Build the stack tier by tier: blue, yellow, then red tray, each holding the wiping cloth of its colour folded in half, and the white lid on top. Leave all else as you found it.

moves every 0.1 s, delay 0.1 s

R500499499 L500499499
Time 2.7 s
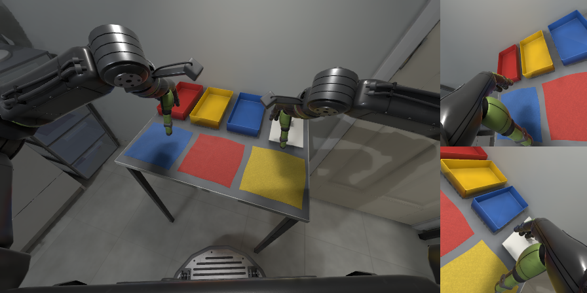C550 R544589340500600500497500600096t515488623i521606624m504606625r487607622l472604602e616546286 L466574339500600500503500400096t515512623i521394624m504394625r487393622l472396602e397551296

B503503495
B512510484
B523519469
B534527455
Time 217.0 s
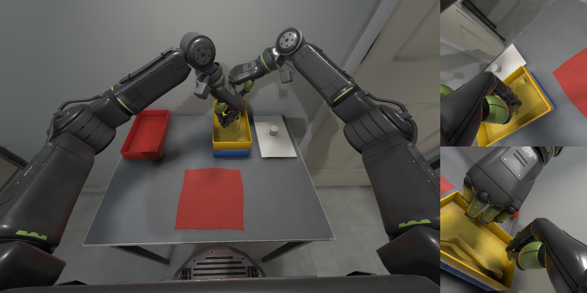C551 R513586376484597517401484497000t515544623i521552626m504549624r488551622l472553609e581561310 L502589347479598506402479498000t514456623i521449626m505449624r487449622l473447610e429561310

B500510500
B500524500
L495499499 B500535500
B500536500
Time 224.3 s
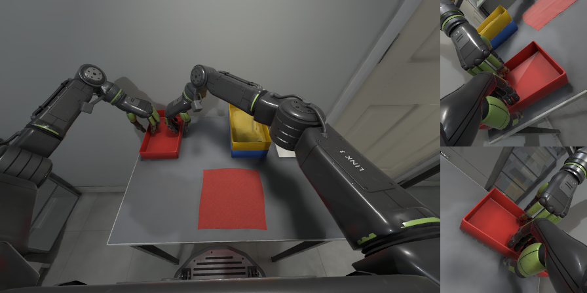C551 R462610362500600500400500497017t515530624i521562625m504563626r488563622l472565609e540559313 L431610361501600500400501497016t515469624i521438626m504437625r488437621l472436610e397572291

Rt500504500i500495500m500495500r500495500l500494500 Lt500495500i500506500m500505500r500505500l500506500
Ri500495500m500494500r500495500l500494500 Lt500495500i500506500m500505500r500505500l500506500
Rt500504500i500494500m500494500r500495500l500494500 Lt500495500i500506499m500505500r500505500l501505500
Rt500504500i500494500m500494500r500495500l500495500 Lt500495500m500505500r500505500
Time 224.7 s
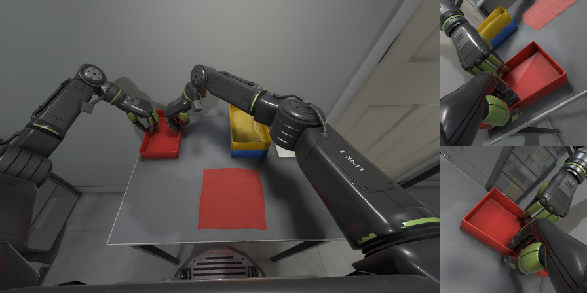C551 R462610362500600500400500497006t515535624i521556626m504556626r488557622l472558609e540559313 L431610361501600500400501497004t515463625i521445626m504443625r488443621l472444610e397572291

Rt500504500m500498499r500495500 Lt500500499i500502499m500505500r500505500
Ri500499499m500500499 L501499499500500501500t500495498i500504498m501500499r500507500l500504499
Rt501509497i499493498m500496498r500497499l500496500 Lt502483493i499510496m501503498r500502499
Rt502520492i499488495m501492497r500496498 Lt503471488i498515494m501505497r501504498
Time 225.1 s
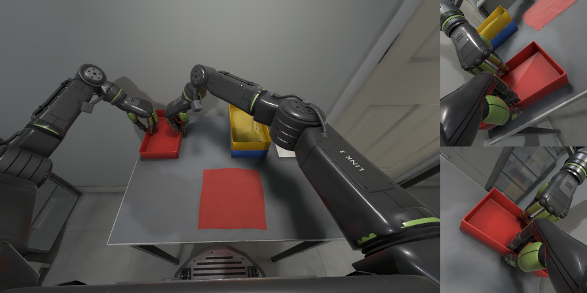C550 R462610362500600500400500497001t515538625i521553626m504553626r487553622l472553609e540559313 L432610361500600500400500497000t515462625i521447626m504446626r487447622l473447610e397572292

Rt504529485i498482491m501489495r501495497 Lt504468485i498517493m500507497r501506497l500501500
R502499499500501500500 Lr501505498
Rt503529486i497482492m501490495l501498499 Li499518492r501506497
Rt503529486
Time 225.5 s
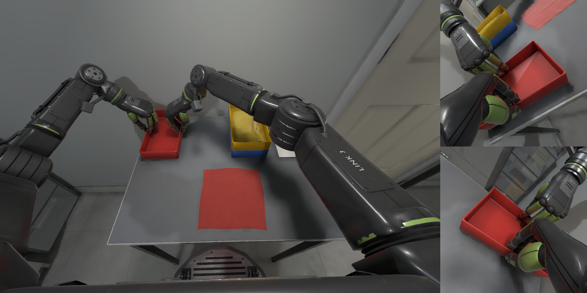C551 R462611362500600500400500497000t516539624i522551625m504552625r487552621l472550610e540559313 L432610361500600500400500497000t515459624i523448626m504447625r487447622l472450609e397572292

hold
hold
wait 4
R501495499 L500494499
R501491498 L500489498
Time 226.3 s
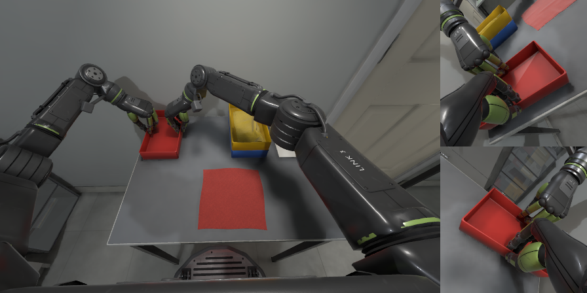C551 R462610362500600500400500497000t516539624i523551626m505552626r488552621l472549609e540559313 L432610361500600500400500497000t516460624i524448626m504447625r488447622l473450609e397572292

R502485498 L500484498
R503481497 L502481498
R506477498 L504479498i495518491l501501500
R509476498 L507478498
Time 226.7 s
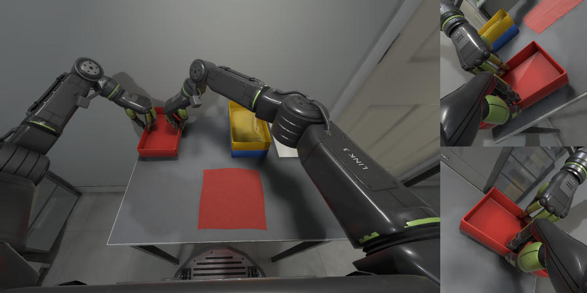C551 R462605361500600500400500497000t516539624i523551626m505552626r488552621l472549609e541557314 L432605361500600500400500497000t516460624i524448626m504447625r488447622l473450609e396570292

R513477498 L511477499
R516478498 L514477499
R519480499e517488502 L517478499
R520481499 L518481499
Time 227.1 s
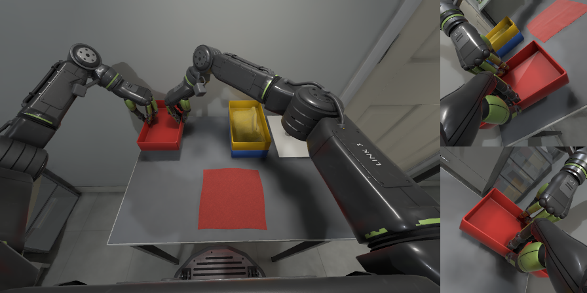C551 R466596361500600500400500497000t516539624i523551626m505552626r488552621l472549609e547553315 L436596361500600500400500497000t516460624i523448626m504447625r488447622l473450609e397567294

R520484499 L518484499
R520486499 L518487499e505493506
R521489499 L519489500
R521489499 L520488500l501502499
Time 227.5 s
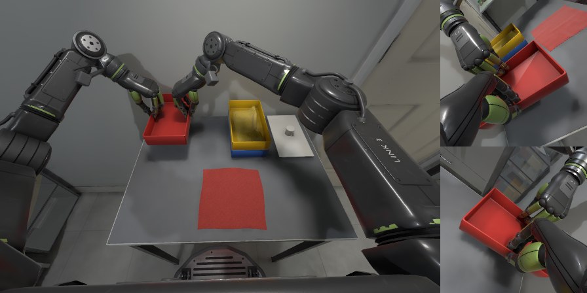C551 R474589361500600500400500497000t516539624i523551626m505552626r488552621l472549609e554549315 L443589361500600500400500497000t516460624i523448626m504447625r488447622l473450609e399564296

R523489499t504529486i496481491 L522488500
R524491499e518494499 L523490500
R525492500 L523491500
R526493500 L523492500
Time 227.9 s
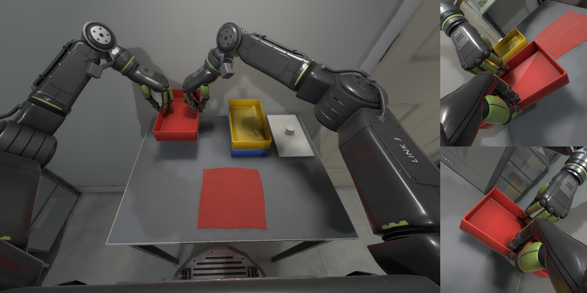C551 R482586361500600500400500497000t516539624i522551626m505552626r488552621l472548609e562547315 L452586361500600500400500498000t516460624i523448626m504447625r488447622l473450609e403562299

R526496500 L523495500
R527495500 L523495500
R527496500 L524496500
R526498500 L523497500
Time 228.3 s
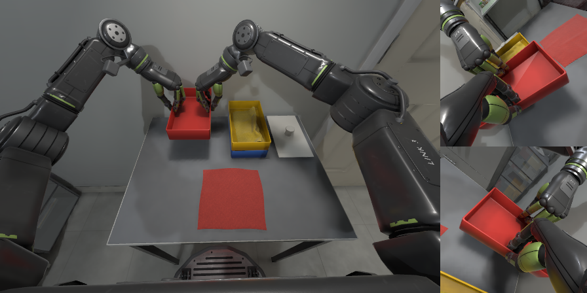C551 R492584361499600500400499497000t516540624i522552626m505552626r488552621l472549609e570548314 L462584361500600500400500498000t516459624i523448626m504447625r488447622l473450609e408562302

R525499499 L522498500
R524499499 L522498500
R525499499e516499495 L522499500t503471486i496519491r501507497
R525499499e515499495 L522499500
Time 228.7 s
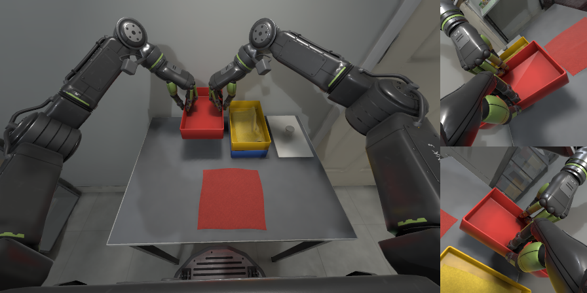C551 R502584361499600500400499497000t516540624i522551626m505552626r488552621l472549609e577548312 L472584361500600500400500498000t516459624i523448626m504447625r488447622l473450609e413561304

R526499500e515500495 L522499500e514498506
R526499500 L522498501e514495505
R525499500 L522498501e514495505
R525501500 L522501501
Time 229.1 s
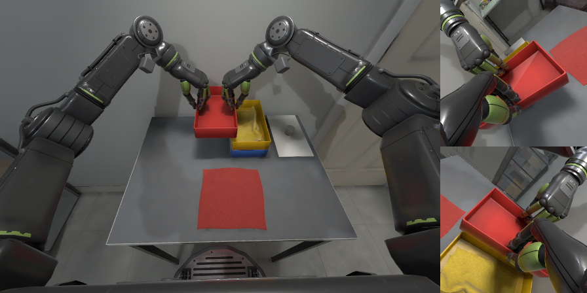C551 R512583362499600500400499497000t516540624i522552626m505552626r488552621l472549609e584548309 L482583362500600500400500498000t516459624i523448626m504447625r488447622l473450609e419560307

R525499500 L522498500
R524499499 L522498500
R524500499 L522499500
R524500500 L522500500
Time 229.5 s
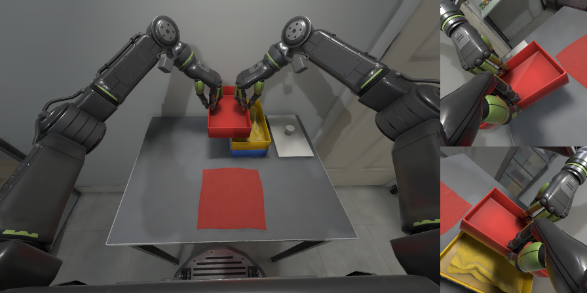C551 R522583362499600500400499497000t516540624i522552626m505552626r488552621l472549609e590548307 L492583362500600500400500498000t516460624i523448626m504447625r488447622l473450609e425559309

R524500500 L521500500
R524500500e510499494 L520499500
R523501500e510499494 L520499499
R521501500e508501495 L518500499
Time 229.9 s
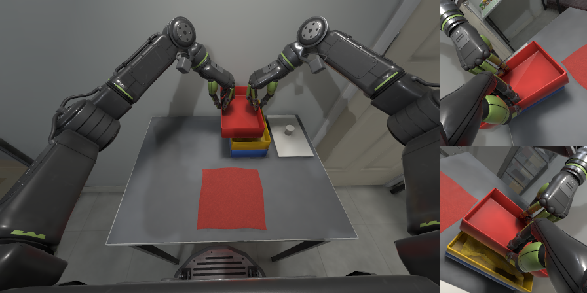C551 R532584362499600500400499497000t516540624i522552626m505552626r488552621l472549609e595549304 L502583362500600500400500498000t516460624i523448626m504447625r488447622l473450609e433558311

R516500500e505501496 L514500500
R511500500e503500498 L508500500
L503498499
R502498499 Li496520490m501506497r501508496
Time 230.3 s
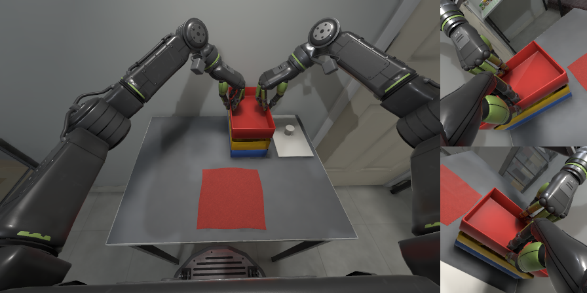C551 R539584363499600500400499497000t516540624i522551626m505552626r488552621l472549609e597549302 L508584362499600500400499498000t516460624i523448626m504447625r488447622l473450609e438558311

hold
L498499500
Li497519491
hold
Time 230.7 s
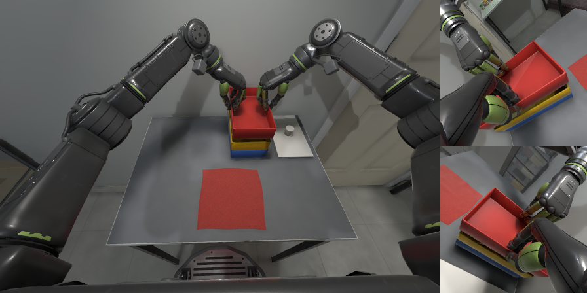C551 R539585363499600500400499497000t516540624i522551626m505552626r488552621l472549609e598549302 L509584363500600500400500498000t515460624i522448626m504447625r488447622l473450609e438558311

R500500500 L497499500
R500501500 L497500501
R499502500 L497502502
R499503501i497480490r501495498l501500500 L497503502
R499503500 L497503501
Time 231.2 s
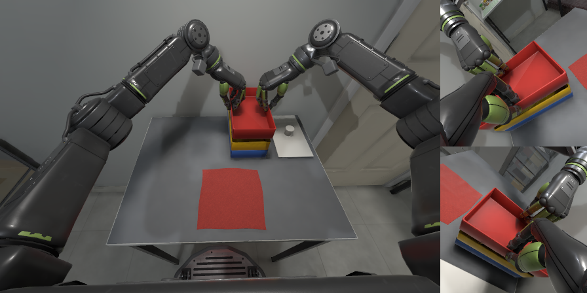C551 R539585363499600500400499497000t516540624i522551626m505552626r488552621l472549609e597550302 L509585363500600500400500498000t516460624i522448626m504447625r488447622l473450609e438558311

R500503499 L498502500
R500502498 L499502499
R500502498 L499502499
R500502498 L498502499
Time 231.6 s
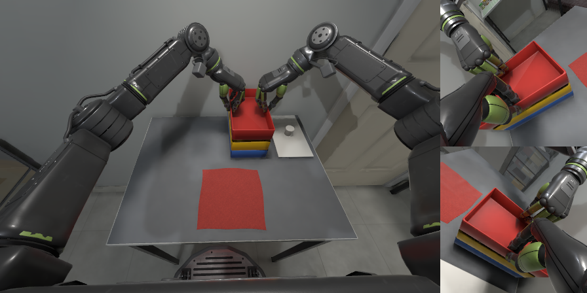C551 R539587363500600500400500497000t515540624i520551626m505552626r488552622l473549609e597550303 L508587363500600500400500498000t515460624i522448626m504447625r488447622l473450609e438559311

R500502499 L498502500
R500502499t505529486i499481491l499500500 L498502500
R500502499 L498502499
R500502498 L498502499
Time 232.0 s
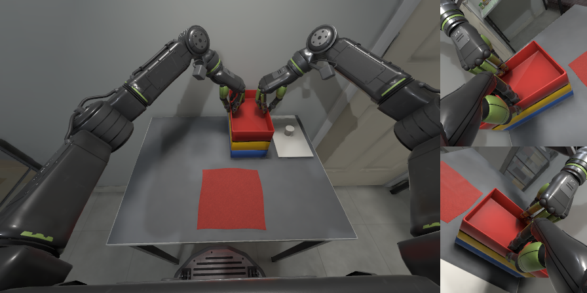C551 R539588363499600500400500497000t515540624i520551626m505552626r488552622l473549609e597551302 L509588364500600500400500498000t515460624i522448626m504447625r488447622l473450609e438560311

R500502498 L498502500
R500502499 L498501500
R500502499 L498501500
R500501499 L498501500
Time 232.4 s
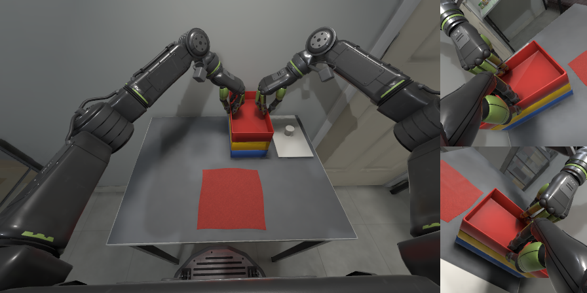C551 R539589363499600500400499497000t516540624i521551626m505552626r488552622l472549609e598552302 L509589363500600500400500498000t515460624i522448626m504447625r488447622l473450609e438561311

R500502499
L497501500
R500503499 L498502500
hold
R499499499500500500500 L499499499500500500500
L498499500
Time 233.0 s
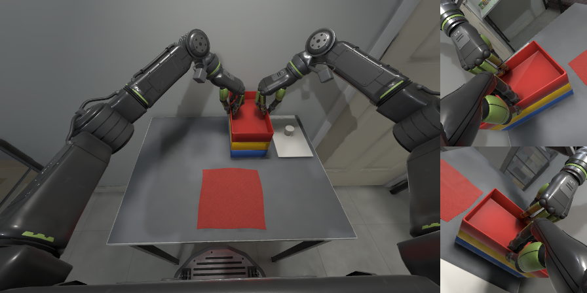C550 R539590364499600501400499497000t516539624i521551626m505552626r488552621l472549609e598552303 L509589364500600500400500498000t515460624i522448626m504447625r488447622l473450609e438561311

hold
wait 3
R500499499500501499500t503523490i499485494m499493497r500496498l499500500 Lt503478491i498514494m500504499r501506497
Rt501508497i500495498m500498499r500499499 Lt501492497i499505498m500501499r500502499l500501500
Rt500499500i499501500m500501500r500501500l500501500 Lt500501500i500499500m500499500r500499500l500499500
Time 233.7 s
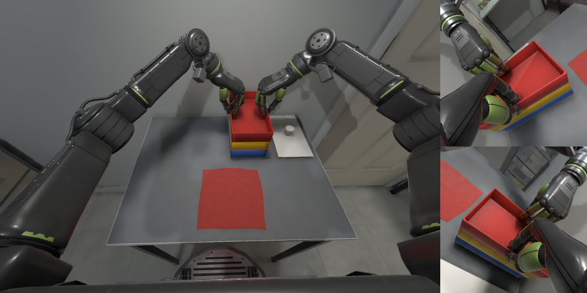C551 R539589363499600501400499497000t516539624i522551626m505552626r488552621l472549609e597552302 L508589364500600500400500499000t516460624i522448626m504447625r488447622l473450609e438561311

Rt499497500i496503500m501503500r500503500l500503500 L497499499500499500500t500503500i500497500m500497500r500497500l500497500
Rt500495500i499506501m501505500r500504500l500505500 Lt500505500i500494501m500495500r500496500l500495500
Rt500486500i499513500m501513500r500510500l501521500 Lt500513500i500486499m500485501r500490500l499478500
Rt500491500i499515500m500512499r500509499l500517500 Lt500510500i499487499m500488500r500490499l500482500
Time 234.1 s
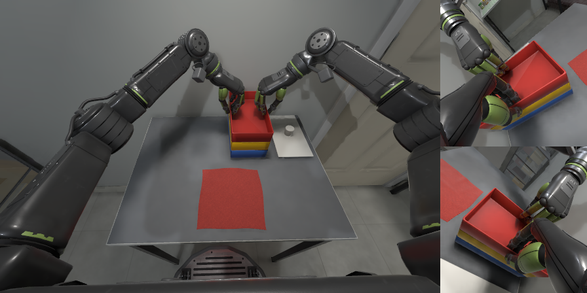C551 R539589363500600500400500498003t516536624i521555626m505555626r488555621l472551609e598552302 L508589364500600500400500498004t516463624i523444626m504443625r488444622l473448609e438561311

Ri499510499m499509499r500509500l500511500 L500499499i499492499m500493500r500491500l500489500
Ri500502499m499503500r500506500l500504500 Li499499500m500500499l500498500
Rm499500500
Lm500501500
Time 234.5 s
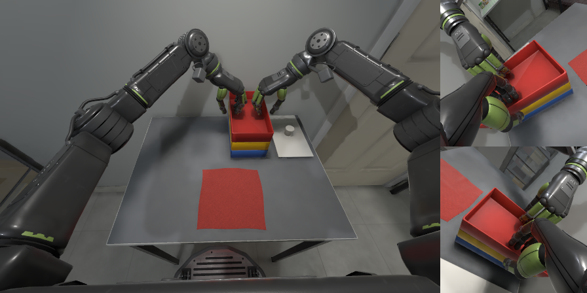C551 R539590363500600500400500498025t516527624i521568626m505567625r488565621l472568609e598552302 L508589364500600500400500498025t516473624i521432625m504433625r488433622l473431609e438561311

Lt499500500
hold
R499496499 L499496498
R499493499 L499493498
R499489499 L499489498501499500500
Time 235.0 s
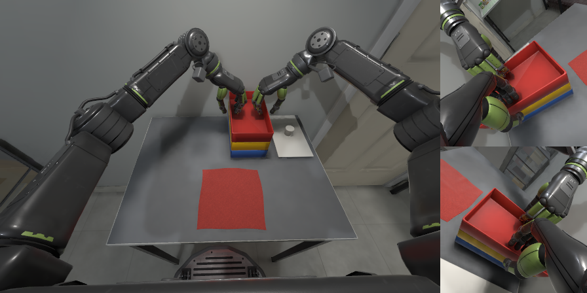C551 R539589363500600500400500498024t516527624i521566625m504566625r488567621l472569609e598552302 L508589364500600500400500498024t515473624i521434625m504433625r488433622l472431610e438561311

R499486498 L499486498
R499484498501500500500 L499484498501499500500
R499485498 L499485497
R499488499501500499500 L499488498
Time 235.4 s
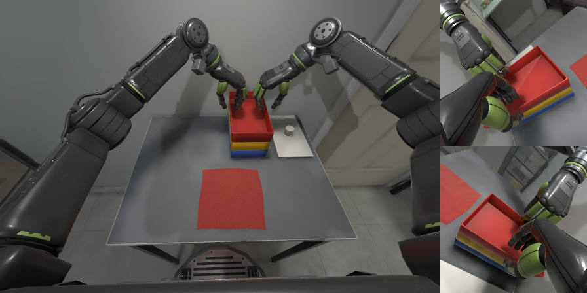C551 R539583363500600501400500498024t516527624i521566625m504566625r488567621l472569609e597550302 L508583363500600501400500496024t515473624i521434625m504433625r488433622l472431610e438558311

R499492499 L499491498
R499495499
hold
hold
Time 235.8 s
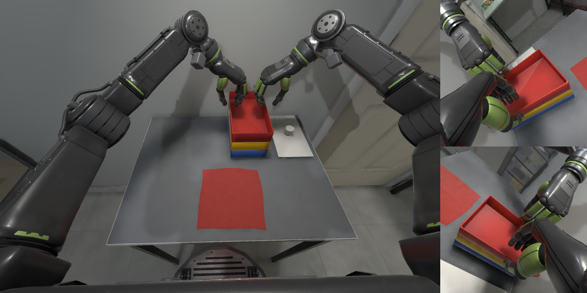C551 R539581363500600502400501498024t516527624i521566625m504566625r488567621l472569609e597548303 L508580363500600501400500496024t515473624i521434625m504433625r488433622l472431610e438556312

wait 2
R498499498
R497499498 L498499499
L497499499
hold
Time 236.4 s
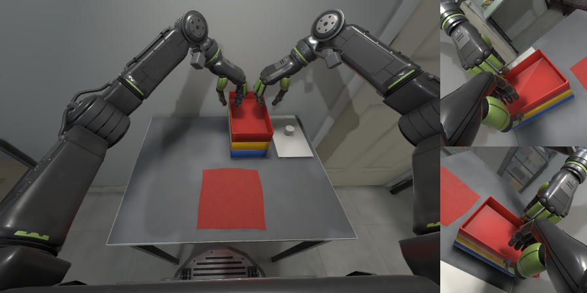C551 R539581363500600502400501498024t516527624i521566625m504566625r488567621l472569609e597548303 L508580363500600501400500496024t515473624i521434625m504433625r488433622l472431610e438556312

hold
hold
R499498498t499488500i500512500m500513500r500511500l500512500 L498498494501499499500t500512500i500488500m500488500r500490500l500488500
R499498496t499487500i500513500l500513500 L497498488t500513500i500487500m500487500
R500496494501500500500r500511500l500510500 L496497480501500500500r500490500l500490499
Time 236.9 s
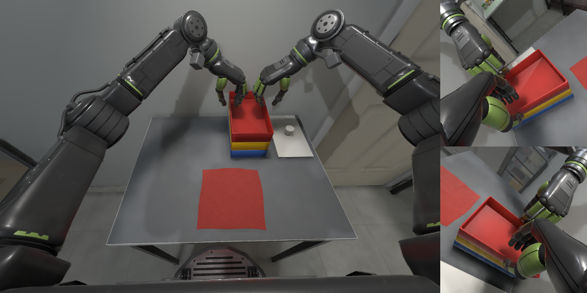C551 R538581363500600502400500498028t515525624i521568626m504569625r488569621l472572609e597548302 L508580362500600502400500496028t515475625i521432626m504431625r488431622l472429610e436557311

R500495492t500495500 L496496474r500495500l500496499
R500495490502500501500 L495496470501501500500
R499495489 L495497469502500500500
R498496488501499500500 L496497469e480505494
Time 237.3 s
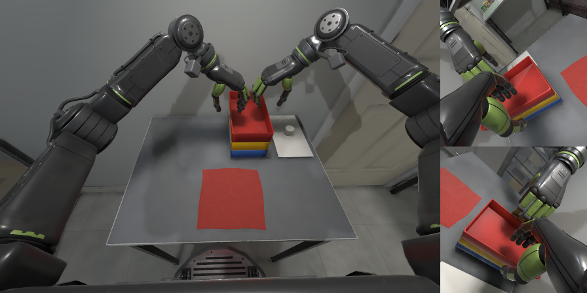C551 R539580361500600503400500498049t515514624i521579625m504579625r488580621l472582609e600548301 L506579354500600503400500496050t515485624i521421626m504421625r488421622l472419609e429561310

R497497487501499500500 L497498469501501500500e483503495
R496498486501500500500 L497500468
R494499485 L498501467
R491498484e506498495 L499501468500500499500
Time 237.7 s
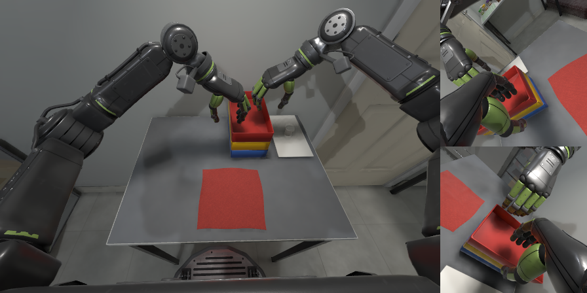C550 R538578355500600505400500497050t515514624i521579625m504579625r488580621l472582609e604548298 L505579339500600506400500497050t515486624i521421626m504421625r488421622l472418609e421563308

R489499484501501500500e506497495 L500502469
R486499483 L500502468500501500500
R485500481 L500502467
R485498480 L500501469501501500500
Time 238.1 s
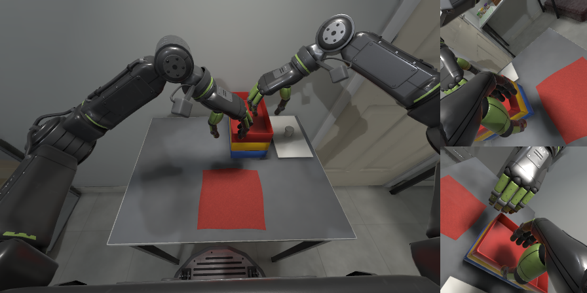C550 R534579349500600506400500498050t515514624i521579625m504579625r488580621l472582609e606548296 L505581326501600507400501497050t515486624i521421626m504421625r488421622l472418609e417566306

R484498479501501500500 L501503470
R483499478 L501504470
R482500477 L501504470
R480501475 L501506470500501500500
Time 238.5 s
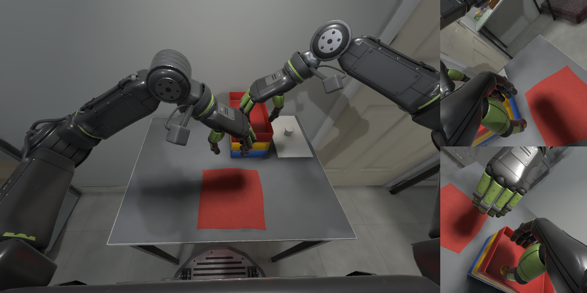C550 R527579340500600507400500499050t515514624i521579625m504579625r488580621l472582609e608548295 L506582313501600508400501498050t515486624i521421626m504421625r488421622l472418609e415567305

R478502473e499497501 L501509469
R477503473500501501500e497496502 L501511471
R477504474e496497503 L502511473500501500500
R480506477 L502512475
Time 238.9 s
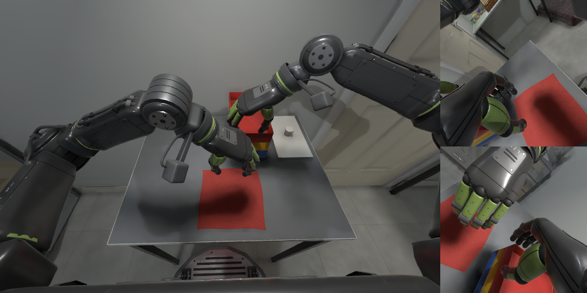C550 R518580329500600507400500500050t515514624i521579625m504579625r488580621l472582609e607547295 L507586301501600508400501499050t515486624i521421626m504421625r488421622l472418609e414570304

R484507480 L501512479
R487513482499501500500 L500515483499501500500
R490520484 L500518486
R492526486500500501500 L501520489
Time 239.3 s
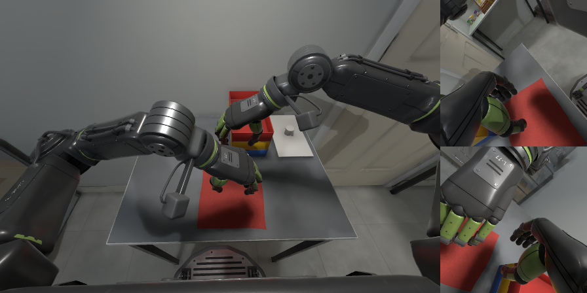C550 R511583321500600507400500501050t515514624i521579625m504579625r488580621l472582609e605547297 L507591292500600507400500500050t515486624i521421626m504421625r488421622l472418609e415573303

R494530489 L501522491
R497531493 L501523494
R499530496500501500500 L501523497500501499500
R500529497 L501523498
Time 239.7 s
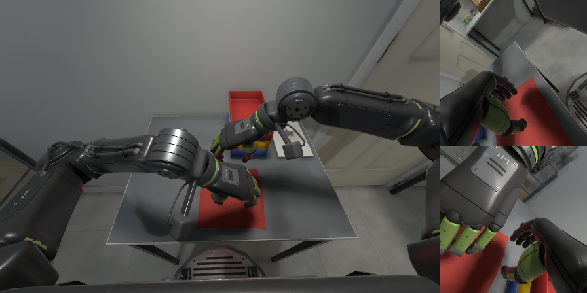C550 R508596316499600507400499501050t515514624i521579625m504579625r488580621l472582609e605553297 L508601288500600507400500500050t515486624i521421626m504421625r488421622l472418609e415579301

R500528498e501511498 L500523499
R500527498e501510498 L499522499
R499526498 L499520499
R499520499 L499515499
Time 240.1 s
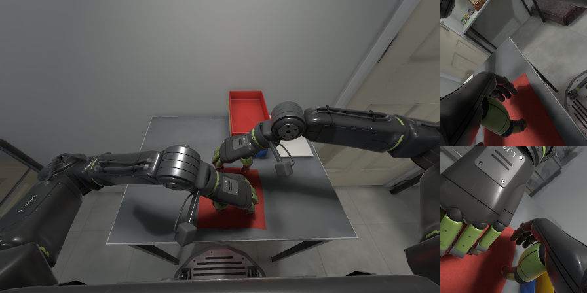C550 R509609316499600506400499502050t515514624i521579625m504579625r488580621l472582609e606559296 L508611288501600507400501501050t515486624i521421626m504421625r488421622l472418609e413586296

R500514499 L499510499
R500506499
hold
R500499500
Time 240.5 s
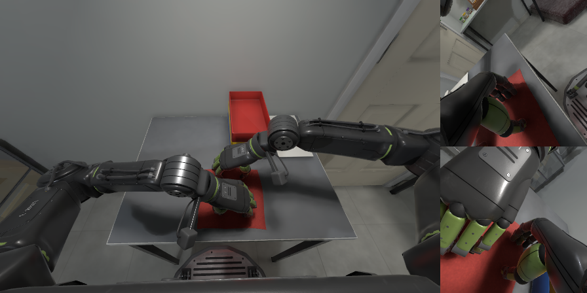C550 R508616315499600506400499502050t515514624i521579625m504579625r488580621l472582609e606562296 L508617288501600507400501501050t515486624i521421626m504421625r488421622l472418609e411589294

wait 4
R500499500 L500499500
hold
hold
hold
L499500499
R500501499 L498501499
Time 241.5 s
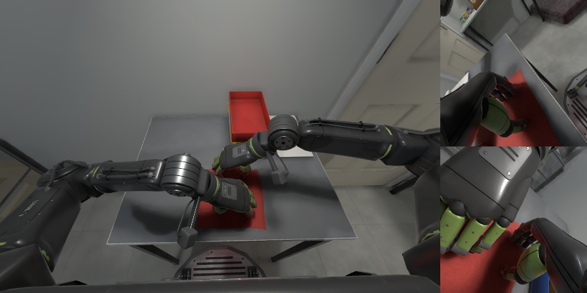C550 R509616316499600506400499502050t515514624i521579625m504579625r488580621l472582609e606562296 L508616288501600507400501501050t515486624i521421626m504421625r488421622l472418609e411589294

R500502499 L498502499
R500503499
L499501500
R500501499 L499502500
